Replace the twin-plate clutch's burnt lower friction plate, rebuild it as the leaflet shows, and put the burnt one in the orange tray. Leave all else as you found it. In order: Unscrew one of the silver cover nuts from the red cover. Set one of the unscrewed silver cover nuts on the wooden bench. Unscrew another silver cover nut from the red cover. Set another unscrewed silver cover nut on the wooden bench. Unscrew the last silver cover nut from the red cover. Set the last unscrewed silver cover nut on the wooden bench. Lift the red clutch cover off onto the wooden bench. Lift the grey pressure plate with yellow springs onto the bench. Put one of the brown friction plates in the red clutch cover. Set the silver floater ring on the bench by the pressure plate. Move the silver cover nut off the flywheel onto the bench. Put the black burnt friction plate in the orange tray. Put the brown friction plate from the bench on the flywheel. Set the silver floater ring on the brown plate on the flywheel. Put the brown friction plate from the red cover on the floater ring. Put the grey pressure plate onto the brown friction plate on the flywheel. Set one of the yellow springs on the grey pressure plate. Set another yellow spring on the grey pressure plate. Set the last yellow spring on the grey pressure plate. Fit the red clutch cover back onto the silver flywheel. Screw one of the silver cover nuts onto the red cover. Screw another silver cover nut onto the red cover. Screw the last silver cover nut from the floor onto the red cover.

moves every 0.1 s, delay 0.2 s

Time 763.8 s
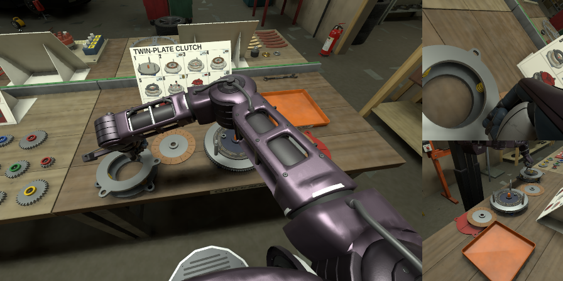C551 R440614326509599487459515590000t518537568i514540605m505537563r491534556l481533550e512550320 E487552

R509489501e516485503
hold
R499501499500500500500
hold
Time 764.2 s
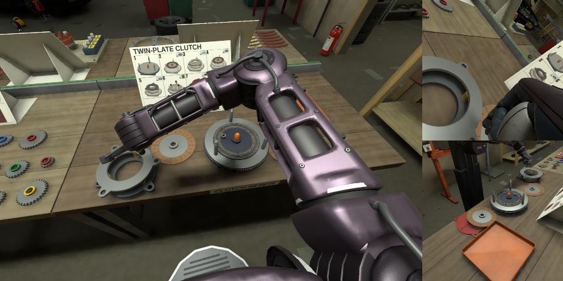C551 R444608328499600499450500587000t518537568i514540605m505537563r491534556l481533550e519543322 E487552

hold
hold
hold
hold
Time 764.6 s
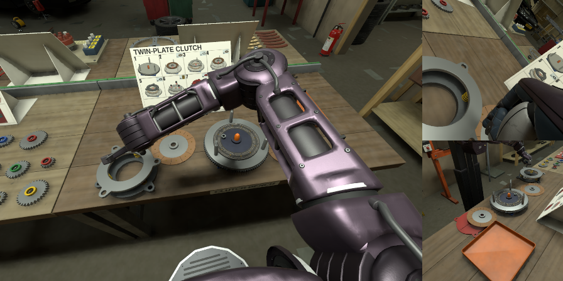C551 R444609328499600499450500587000t518537568i514540605m505537563r491534556l481533550e520543322 E487552

R500500499
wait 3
R499500499 B501499500
B507492500
B517480500
B525470500
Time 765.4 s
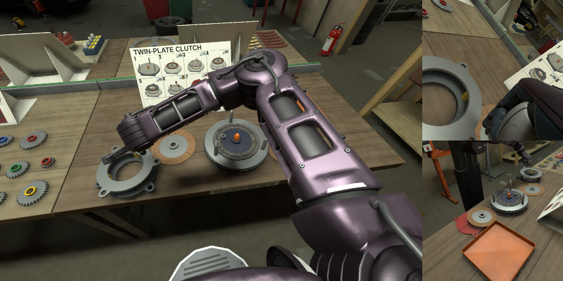C551 R444609328499600499450500587000t518537568i514540605m505537563r491534556l481533550e520543322 E487552

B528467500
B524472500
B515482500
hold
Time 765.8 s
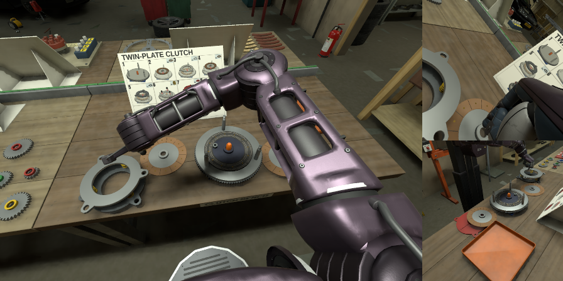C551 R444609327499600499450500587000t518537568i514540605m505537563r491534556l481533550e517543319 E487552

hold
hold
hold
hold
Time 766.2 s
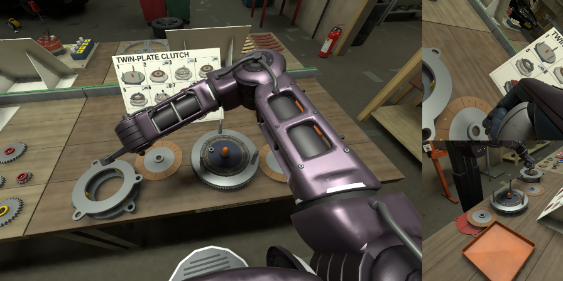C551 R444609327499600499450500587000t518537568i514540605m505537563r491534556l481533550e520543323 E487552

hold
hold
hold
Rt500500502i500503501
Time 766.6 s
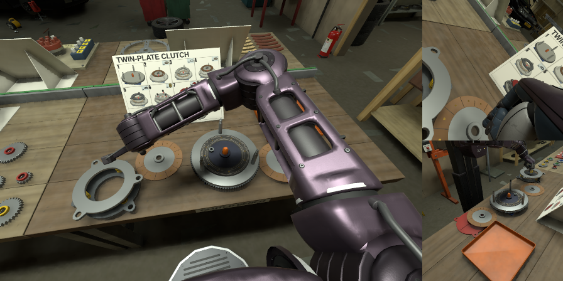C551 R444609328499600499450500587000t518537568i514540605m505537563r491534556l481533550e519543322 E487552

Rt499498515i499514503
Rt497484532i498531503
Rt495464533i498539500
Rt496456520i499536497l501500500
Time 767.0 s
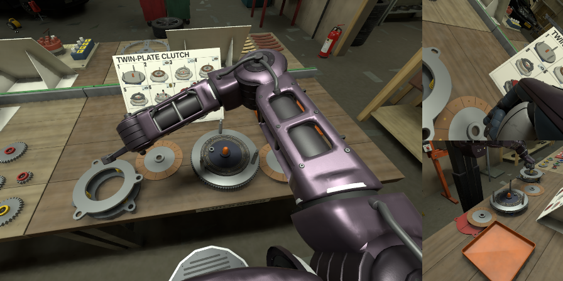C551 R444609328499600499450500587000t517535584i514552607m505537563r491534556l481533550e519543322 E487552

Rt498470506i500523496
Rt499485499
Rt499494498
Rt500496499
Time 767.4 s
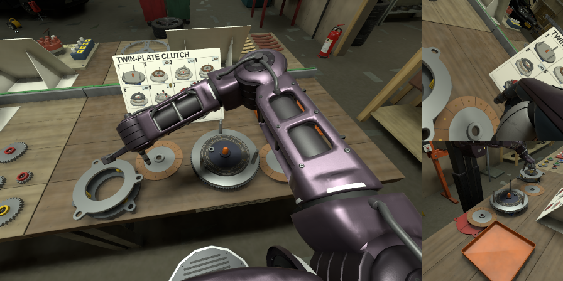C551 R444609328499600499450500587057t513493604i513587604m505537563r491534556l482533550e520543322 E487552

hold
hold
R518499504t500506501i500493501
R536499510t500511497i500486493
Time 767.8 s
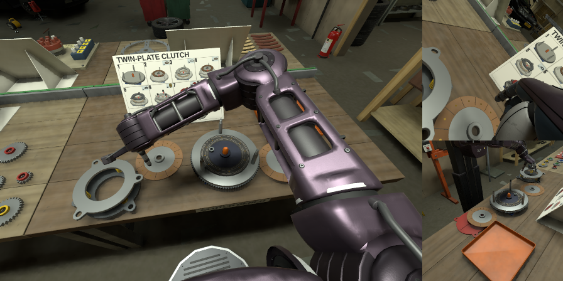C551 R444609328499600499450500587061t513489603i513589604m505537563r491534556l482533550e520543322 E487552

R547499514t500513494i500485489
R547499513t500513488i500489487e547494501
R546498512t500512489i501490493e548493498
R546498511t501512493i501489498e547494494
